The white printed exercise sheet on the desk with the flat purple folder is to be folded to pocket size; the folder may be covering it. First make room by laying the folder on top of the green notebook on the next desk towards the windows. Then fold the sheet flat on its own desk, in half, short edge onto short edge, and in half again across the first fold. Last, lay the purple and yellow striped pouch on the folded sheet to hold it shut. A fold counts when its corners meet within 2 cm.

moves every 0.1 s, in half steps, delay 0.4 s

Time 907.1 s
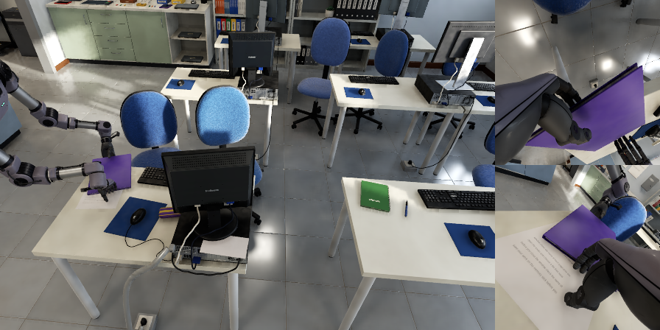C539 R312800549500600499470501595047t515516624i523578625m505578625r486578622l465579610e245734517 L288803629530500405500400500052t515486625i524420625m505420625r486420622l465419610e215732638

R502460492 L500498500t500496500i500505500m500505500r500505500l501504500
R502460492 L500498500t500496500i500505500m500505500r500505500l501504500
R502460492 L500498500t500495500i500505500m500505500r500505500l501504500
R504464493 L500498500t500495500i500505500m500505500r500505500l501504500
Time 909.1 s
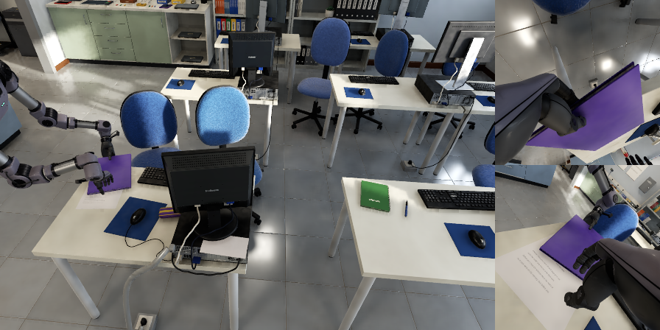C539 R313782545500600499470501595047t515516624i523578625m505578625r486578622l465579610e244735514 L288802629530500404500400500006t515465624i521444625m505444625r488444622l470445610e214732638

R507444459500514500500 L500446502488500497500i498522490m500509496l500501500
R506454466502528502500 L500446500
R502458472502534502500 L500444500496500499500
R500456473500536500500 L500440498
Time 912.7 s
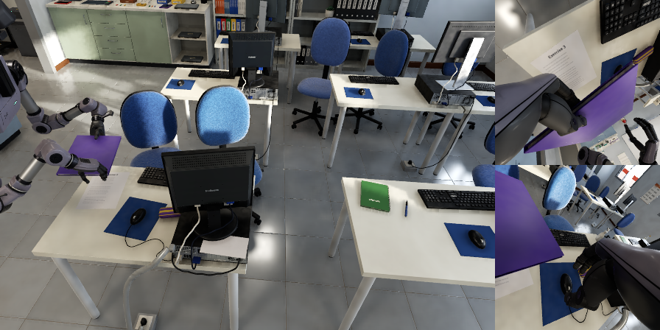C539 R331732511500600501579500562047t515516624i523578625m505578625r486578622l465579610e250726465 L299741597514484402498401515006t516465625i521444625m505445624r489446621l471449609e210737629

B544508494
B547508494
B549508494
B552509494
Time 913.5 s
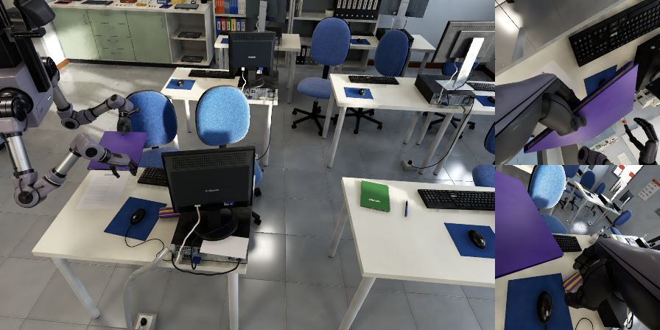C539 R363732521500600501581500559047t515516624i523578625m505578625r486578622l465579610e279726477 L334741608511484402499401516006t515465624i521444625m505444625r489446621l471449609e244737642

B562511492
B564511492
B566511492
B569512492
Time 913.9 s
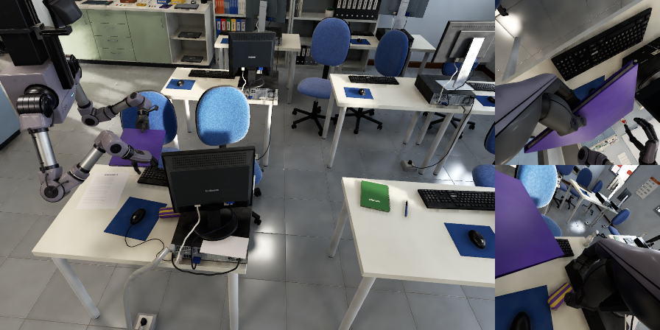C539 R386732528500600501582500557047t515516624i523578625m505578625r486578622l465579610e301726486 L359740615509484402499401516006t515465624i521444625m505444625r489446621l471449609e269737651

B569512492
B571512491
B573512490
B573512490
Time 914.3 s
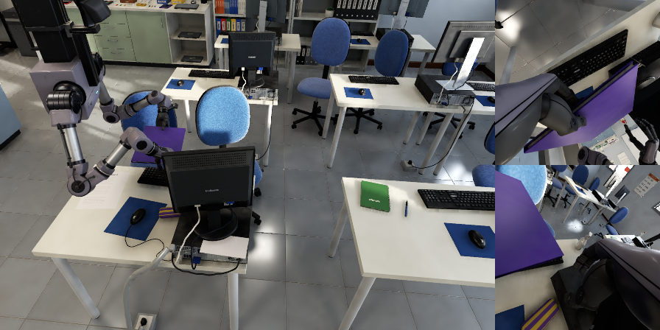C539 R412732534500600501584500555047t515516624i523578625m505578625r486578622l465579610e325726494 L386741623506484401499401516006t515465624i521444626m505444625r489446621l471449609e298737660

B574513491
B575513491
B575513491
B577513490
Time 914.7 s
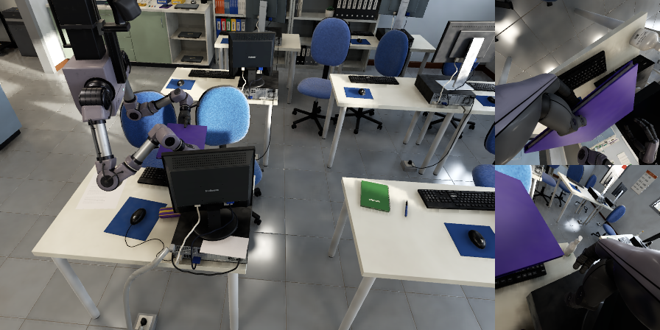C539 R441732541500600501585500552047t515516624i523578625m505578625r486578622l465579610e352726503 L417740630503484401500401516006t515465624i521444625m505444625r489446621l471449609e329737670

B577513490
B576513491
Lr500503499l500502499 B576513491
B576513490
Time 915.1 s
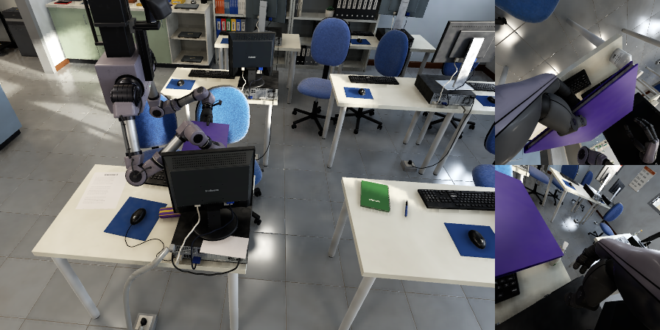C539 R470732547500600501587500550047t515516624i523578625m505578625r486578622l465579610e380726512 L449741637501484401500401516006t515465624i521444626m505444625r489446621l471449609e362737679

B575513490
B574513491
B573512491
B573512491
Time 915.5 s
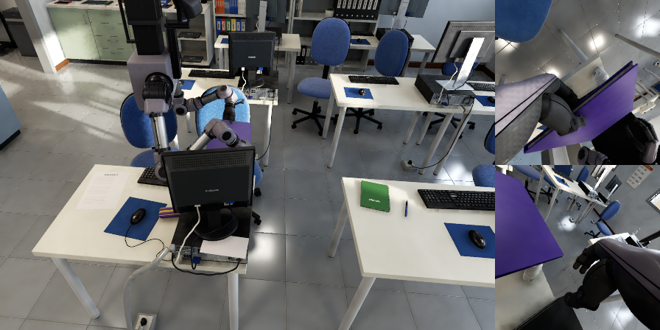C539 R501732553500600501588500548047t515516624i523578625m505578625r486578622l465579610e410726519 L483741643498484401501401516006t515465624i521444626m505444625r489446621l471449609e397737687

B573513491
B571513491
B569512491
B567511492
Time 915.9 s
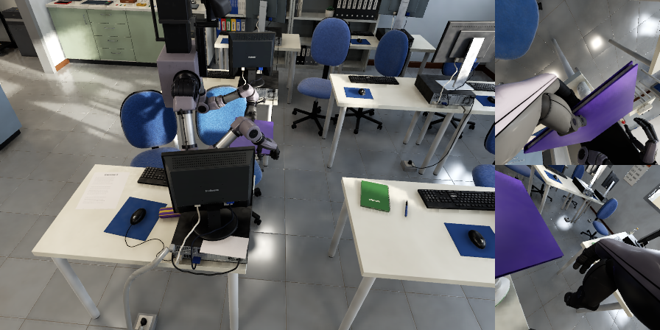C539 R530732557500600501589500545047t515516624i523578625m505578625r486578622l465579610e439726526 L515741647495484401501401516006t515465624i521444626m505444625r489446621l471450609e431737695

B565511492
B565511492
B564511492
B560510492
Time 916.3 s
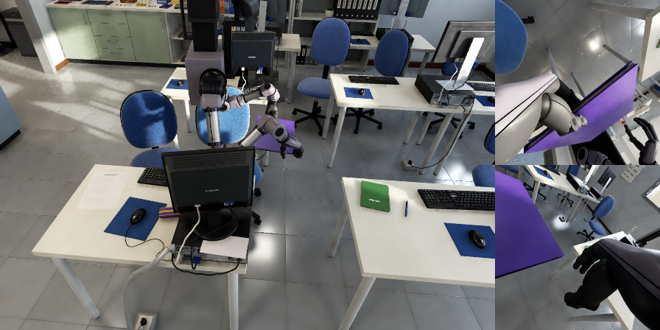C539 R559732560500600501590500543047t515516624i523578625m505578625r486578622l465579610e468726532 L546740651492484402502401515006t515465624i521444626m505444625r489446621l471450609e464737701

B558510492
B555510493
B554509494
B552509494
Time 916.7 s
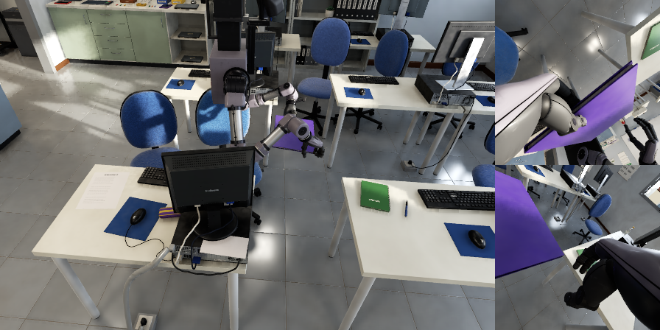C539 R586732563500600501591500540047t515516624i523578625m505578625r486578622l465579610e493726537 L575740654490484402502401515006t515465624i521444626m505444625r489446621l471449609e493737705

B548508494
B546508494
B542508495
B540507495
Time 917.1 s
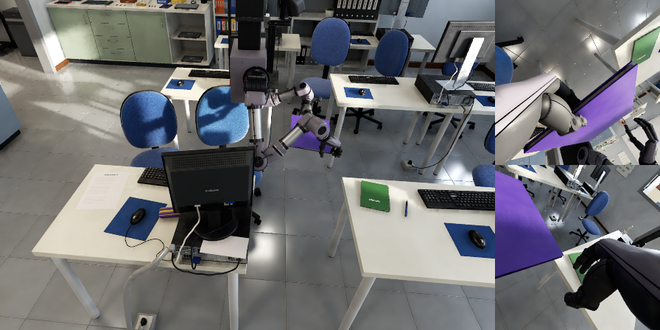C539 R608732564500600501592500539047t515516624i523578625m505578625r486578622l465579610e516726540 L599740655488485402502401515006t515465624i521444626m505444625r489446621l471449609e520737709

B537506495
B534506495
B531506496
B528505497
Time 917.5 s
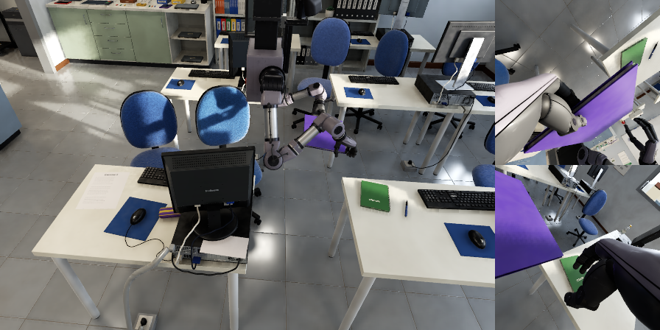C539 R626732565500600501593500537047t515516624i523578625m505578625r486578622l465579610e534726543 L619740656486484402502401515006t515465624i521444626m505444625r489446621l471450609e541737711

B525504497
B521504497
B518503498
B514502498
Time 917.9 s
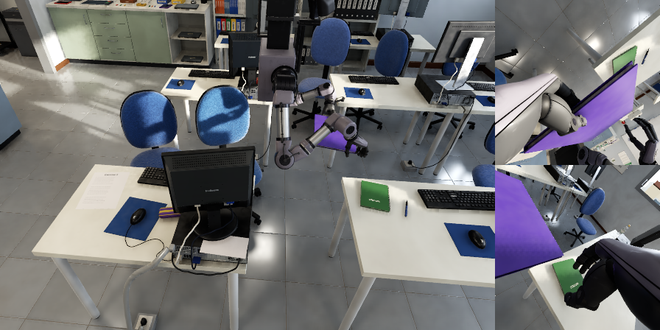C539 R638732565500600501593500536047t515516624i523578625m505578625r486578622l465579610e548726545 L632740657485484402503401515006t515465624i521444626m505444625r489446621l471450609e557737713

B510502499
B507502499
B504501500
Lt505460478m500507497l499501500 B504499499
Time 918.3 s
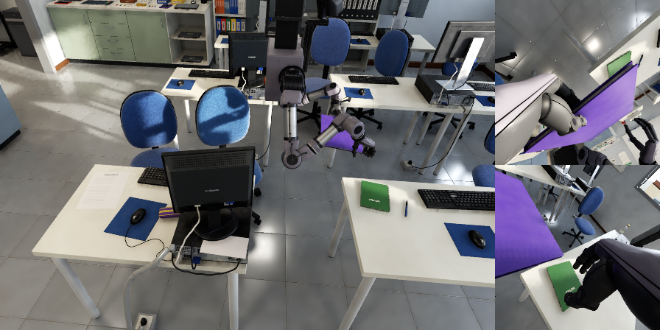C539 R648732566500600501594500535047t515516624i523578625m505578625r486578622l465579610e557726546 L642740657484485402503401515006t515465624i521444626m505444625r489446621l471450609e567737714

B511494497
B523487493
B534481489
B544476486
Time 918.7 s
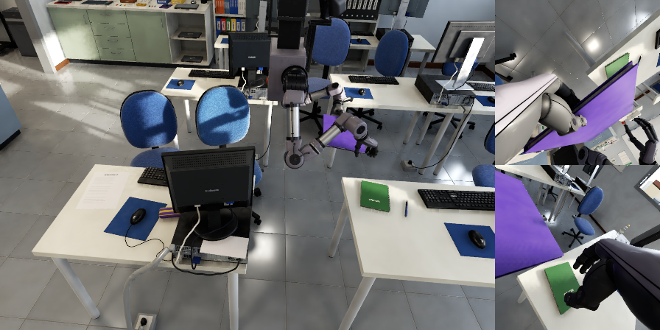C539 R650732566500600501594500535047t515516624i523578625m505578625r486578622l465579610e560726546 L645740657484485402503401515006t515465624i521444626m505444625r489446621l471449609e571737714

Ll499502499 B550472485
B554470484
B555470484
Ll499500500 B553470484
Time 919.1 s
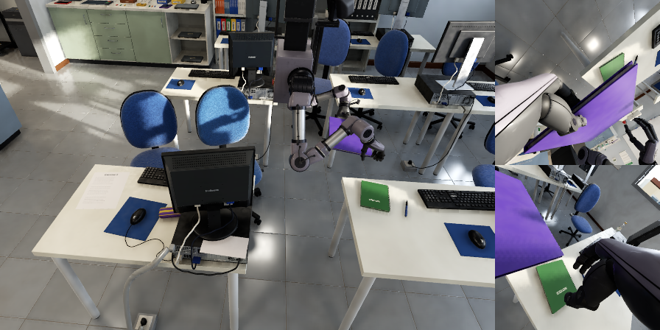C539 R659732556500600501595500532047t515516624i523578625m505578625r486578622l465579610e566726540 L655740648482485403503401515006t515465624i521444626m505444625r489446621l471449609e580737708

B548473485
B540478487
B532482490
B521488494
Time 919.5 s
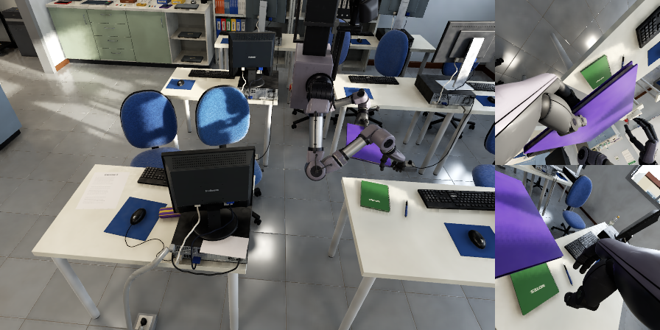C539 R677732536500600501596500528047t515516624i523578625m505578625r486578622l465579610e583726525 L678740628477484404504401515006t515465624i521444626m505444625r489446621l471450608e605737692

hold
hold
hold
hold
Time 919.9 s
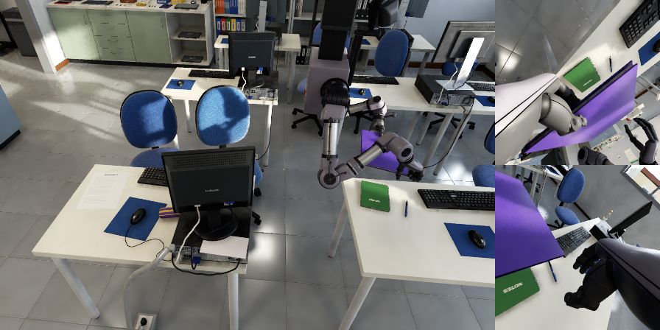C539 R688732521500600501597500525047t515516624i523578625m505578625r486578622l465579610e595726512 L693740613474484405504401515006t515465624i521444626m505444625r489446622l471449609e624737678

hold
hold
hold
hold
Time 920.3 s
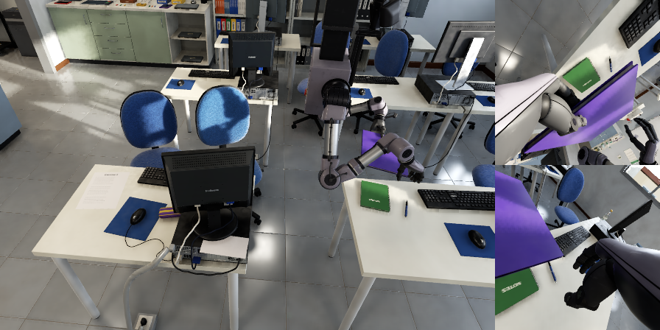C539 R688732521500600501597500524047t515516624i523578625m505578625r486578622l465579610e596726511 L693741613474485405505401515006t515465624i521444626m505444625r489446622l471449609e626737677

hold
L504542493
L506586485
L507604479
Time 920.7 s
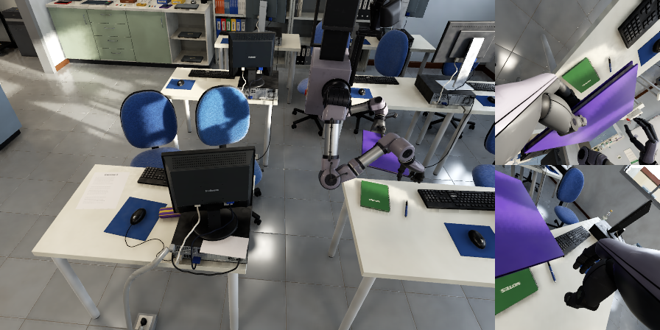C539 R688732521500600501597500524047t515516624i523578625m505578625r486578622l465579610e596726511 L693740612474484405505401515006t515465624i521444626m505444625r489446622l471449609e626737677

L506602481500502500500
L508602483
L508600483500500500500
L508600481
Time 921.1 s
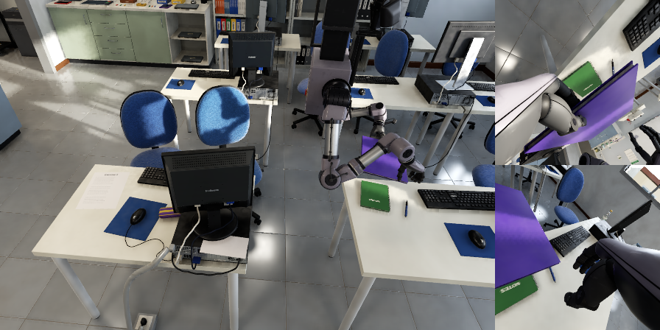C539 R689732521500600501597500524047t515516624i523578625m505578625r486578622l465579610e597726511 L694752610473484405505401515006t515465624i521444626m505444625r489446622l471449609e625738673

L506596483500500500500
L506586485
L505570489502500498500
L503554495
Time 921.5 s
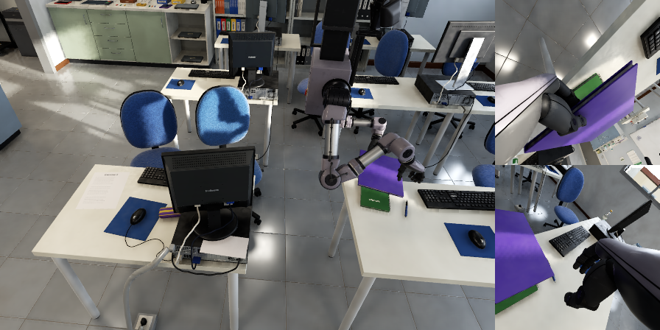C539 R689732521500600500597500524047t515516624i523578625m505578625r486578622l465579610e597726511 L696774607472483405505401516006t515465624i521444626m505444625r489446622l471449609e628738666

L503538497504500499500
L500530498
L500530500506498499500t503469486i499517492m500505498r500503499l499501500
L500518502t501489497i500506498m500502500r500501500
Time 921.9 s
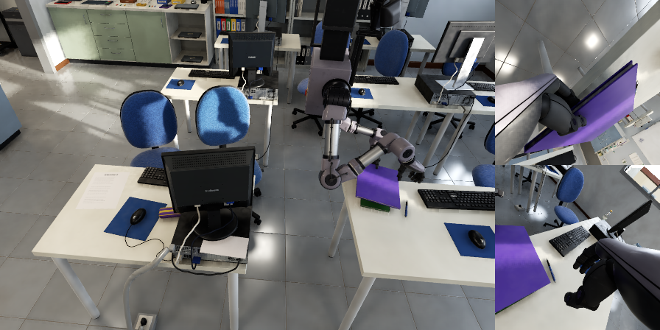C539 R689732521500600501597500524047t515516624i523578625m505578625r486578622l465579610e597726511 L697792604471484406504401515006t515465624i521444626m505444625r489446622l471449609e637737661

L500506500t500501500i500499500m500499500r500499500l500499500
L500502500500500500500
L500500500i500498500r500499500l500499500
Lt500499499m500499500r500499500l500499500
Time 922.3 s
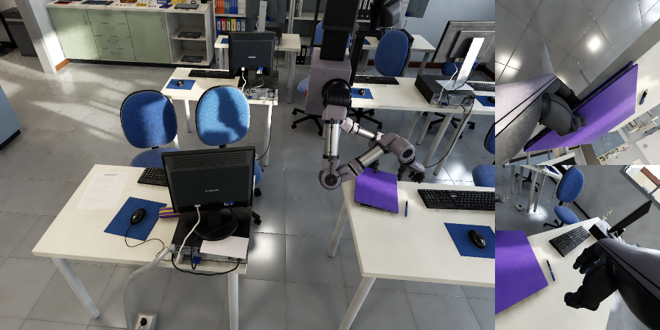C539 R689732521500600501597500524047t515516624i523578625m505578625r486578622l465579610e597726511 L697798603471487405504401512006t515465624i521444625m505444625r489446622l471449609e641736659

Lt500501499i500497500m500497500r500497500l499498500
Lt500505499i501494500m500492500r499491500l498492500
Lt500508499i501491500m500489500r499491499l497487500
Lt500509500i501490500m500489500r499488500l496482499
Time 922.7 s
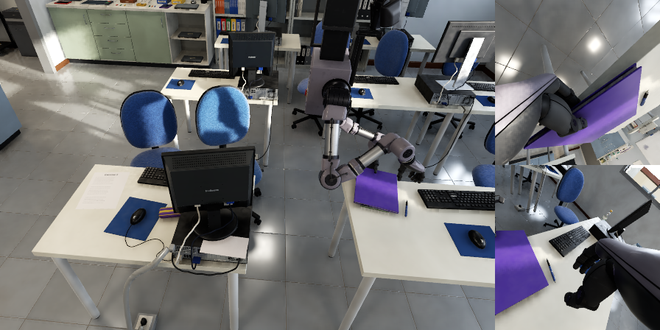C539 R689732521500600501597500524047t515516624i523578625m505578625r486578622l465579610e596726511 L697799603471488405503401512011t515468625i521442626m505443625r488444622l471447609e641736659

Lt500509500i501489500m500490500r499489500l498489500
Lt500507501i501492500m500493500r499491500l498491500
hold
hold
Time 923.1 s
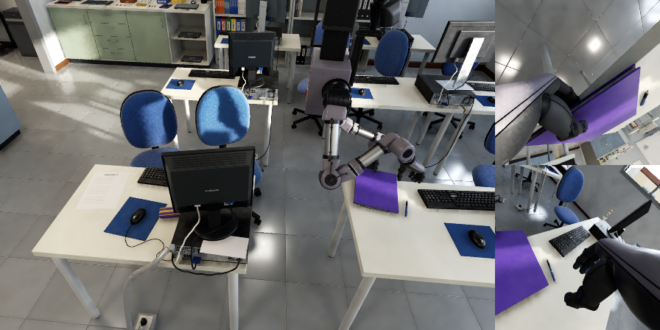C539 R689732521500600501597500524047t515516624i523578625m505578625r486578622l465579610e596726511 L697799603472488405503401512025t515474624i522435625m505433625r488435621l468436609e641736659

hold
Lt500499500
hold
hold
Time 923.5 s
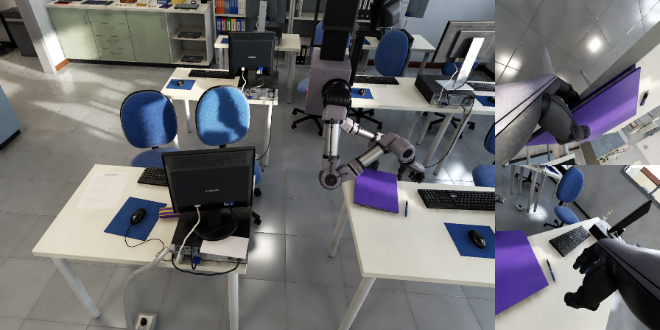C539 R689732521500600501597500524047t515516624i523578625m505578625r486578622l465579610e596726511 L697799604472488405503401512042t515482625i523425625m505425625r487424621l466424609e641736659

L509500525
L516500549
L521498562
L519490560
L514464546
L510436535
L505414522
